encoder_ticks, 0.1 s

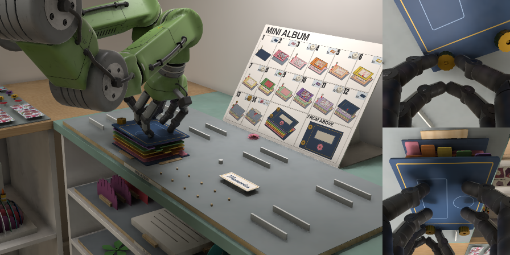R joints -28 -22 53 73 161 114 -6, 400 62 884, 1 37 -93, -100 2 0, 36, tips 18 -26 146, 18 26 147, -18 26 147, -18 -26 147. L joints -4 -33 75 57 37 -120 20, 444 186 879, 3 6 -100, -91 42 0, 18, tips 18 16 147, 18 -17 147, -18 -7 143, -18 7 143. Torso joints 774. Base. Camera -225 -936 1277, 55 77 -32, 81 -58 1
1732,1798,2648,2883,3882,3346,1980,36,18,-26,146,18,26,147,-18,26,147,-18,-26,147,2000,1676,2899,2695,2474,679,2273,18,18,16,147,18,-17,147,-18,-7,143,-18,7,143,774,0,0,2048

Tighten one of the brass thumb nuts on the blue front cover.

1731,1797,2644,2884,3885,3339,1983,39,18,-26,146,18,28,148,-18,26,147,-18,-26,147,2002,1678,2899,2694,2473,678,2274,19,18,18,146,18,-18,146,-18,-8,142,-18,8,142,774,0,0,2048
